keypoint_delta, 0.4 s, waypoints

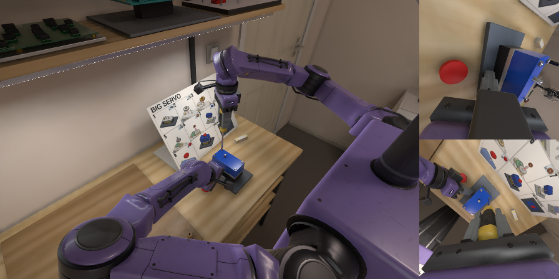R 53 425 553, -1 100 0, -26 -1 97, 30. L 48 634 459, 42 77 47, 52 -64 57, 0. Base. Camera 1523, 0 68 73, 100 -1 0

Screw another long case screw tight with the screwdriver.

R499503502458500522545501478 L500504501500500499500500498 B500500500
